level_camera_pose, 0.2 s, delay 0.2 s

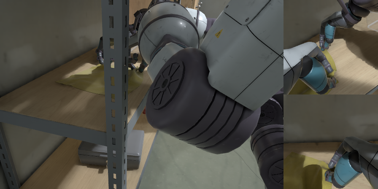R -139 293 861, -21 75 -63, -95 1 32, 0, tips 25 43 150, 24 73 152, 9 54 86. L -7 291 795, 10 98 15, 91 -3 -41, 2, tips 23 -42 150, 24 -74 151, 9 -53 86. Camera 757, 2 45 89, 100 -4 0
R465573465479575437405501532000t500500500i500500500m500500500 L498573449510598515591497459002t500500500i500500500m500500500

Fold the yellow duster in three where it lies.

R466574465479575437405501532015t496487503i498512503m500500505 L497574449510598515591497459015t498511503i498488503m500500502
